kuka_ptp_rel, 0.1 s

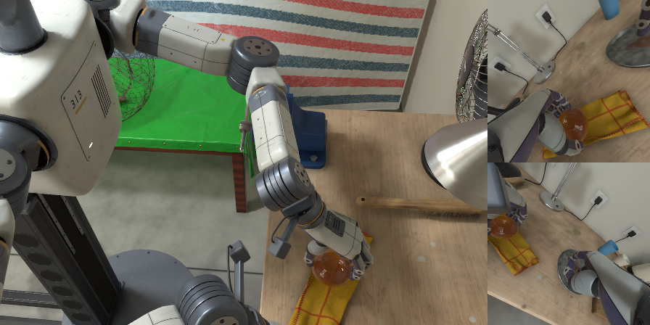R joints 63 78 -62 117 -118 66 -138, 520 -359 525, -1 -1 -100, 100 0 -1, 0, tips 33 78 95, 29 110 121, 5 40 64, -10 37 59, -22 37 54. L joints 76 -3 -85 75 40 -79 71, 587 -153 466, 0 0 -100, -99 16 0, 65, tips 15 -4 125, 21 -83 125, 4 -84 125, -12 -77 121, -28 -80 109. Torso joints 706. Base. Camera 508 -594 1252, -12 65 -75, 99 13 -4

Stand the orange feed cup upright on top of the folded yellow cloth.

L: PTP_REL {A1 -0.21, A2 0.01, A3 -0.09, A4 -0.27, A5 -0.16, A6 0.32, A7 -0.09}
L: GRIP(50.4)
